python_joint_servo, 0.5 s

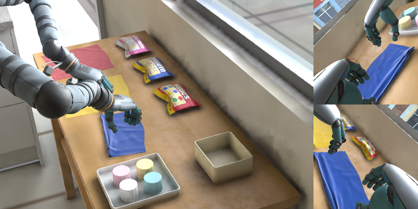R joints 65 59 -103 115 21 -35 66, 416 -126 85, 6 11 -99, 89 45 10, 39, tips 14 20 124, 21 74 125, 4 74 125, -13 75 122, -28 77 109. L joints 75 39 -119 121 6 -51 89, 383 29 86, 12 -8 -99, -83 54 -14, 39, tips 15 -20 124, 21 -74 125, 4 -74 125, -13 -75 122, -28 -77 110. Torso joints 810. Camera 111 -1394 940, 27 81 -52, 93 -35 -6
right.servo_j([1.136, 1.024, -1.796, 2.011, 0.373, -0.607, 1.145])
right.gripper.move(0.039)
right.move_thumb(0.014, 0.020, 0.124)
right.move_index(0.021, 0.074, 0.125)
right.move_middle(0.004, 0.074, 0.125)
right.move_ring(-0.013, 0.075, 0.122)
right.move_little(-0.028, 0.077, 0.109)
left.servo_j([1.305, 0.678, -2.081, 2.105, 0.098, -0.894, 1.548])
left.gripper.move(0.039)
left.move_thumb(0.015, -0.020, 0.124)
left.move_index(0.021, -0.074, 0.125)
left.move_middle(0.004, -0.074, 0.125)
left.move_ring(-0.013, -0.075, 0.122)
left.move_little(-0.028, -0.077, 0.110)
torso.move(0.810)

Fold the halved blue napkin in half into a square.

right.servo_j([1.459, 0.863, -2.146, 1.764, 0.884, -0.257, 0.657])
right.move_thumb(0.015, 0.020, 0.124)
right.move_middle(0.004, 0.073, 0.125)
right.move_ring(-0.013, 0.074, 0.122)
right.move_little(-0.028, 0.076, 0.109)
left.servo_j([1.470, 0.618, -2.226, 1.989, 0.186, -0.556, 1.332])
left.gripper.move(0.040)
left.move_thumb(0.015, -0.019, 0.124)
left.move_ring(-0.012, -0.075, 0.122)
left.move_little(-0.028, -0.076, 0.110)
